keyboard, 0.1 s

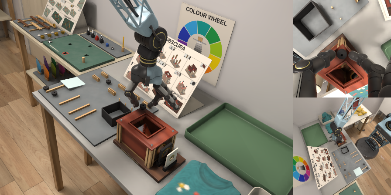R 48 619 810, 0 100 0, 100 0 3, 31, tips 0 -28 175, 30 122 160, 0 26 178, -30 123 158. Camera 768, 6 59 81, 100 -10 0

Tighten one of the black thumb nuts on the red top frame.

> q11 index 0 2 -2
